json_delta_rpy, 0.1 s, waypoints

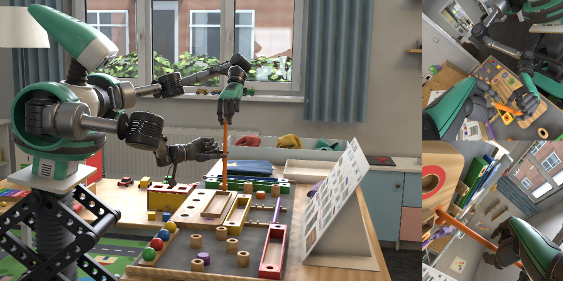R 520 175 172, 100 0 3, 0 100 1, 20, tips 15 22 124, 15 71 125, 7 43 74, -10 40 66, -22 39 59. L 526 172 290, 0 0 -100, 23 97 0, 0, tips 5 -37 124, 26 -55 125, 7 -45 70, -10 -42 62, -22 -41 56. Base. Camera 731 -1541 549, -14 97 -19, 99 15 1

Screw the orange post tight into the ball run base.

{"right": {"position": {"x": 0.0, "y": -0.1, "z": 0.1}, "grip": 0.22, "thumb": {"thumb_x": -0.1, "thumb_y": -0.7, "thumb_z": -0.5}, "index": {"index_x": 0.0, "index_y": -0.7, "index_z": 0.0}, "middle": {"middle_x": 0.0, "middle_y": 0.1, "middle_z": 0.2}, "ring": {"ring_x": 0.0, "ring_y": 0.0, "ring_z": 0.1}, "little": {"little_x": 0.1, "little_y": 0.0, "little_z": 0.0}}, "left": {"position": {"x": -0.2, "y": 0.2, "z": 0.3}, "rotation": {"roll": 0.3, "pitch": 0.3, "yaw": 0.7}, "grip": 0.04, "thumb": {"thumb_x": 1.0, "thumb_y": 5.0, "thumb_z": 0.0}, "index": {"index_x": -1.0, "index_y": -5.0, "index_z": 0.0}, "middle": {"middle_x": 0.0, "middle_y": 0.0, "middle_z": 0.1}, "ring": {"ring_x": 0.0, "ring_y": 0.0, "ring_z": 0.1}, "little": {"little_x": 0.4, "little_y": 0.0, "little_z": -0.9}}, "base": {"forward": 0.4, "left": 0.0, "turn_left": 0.0}}
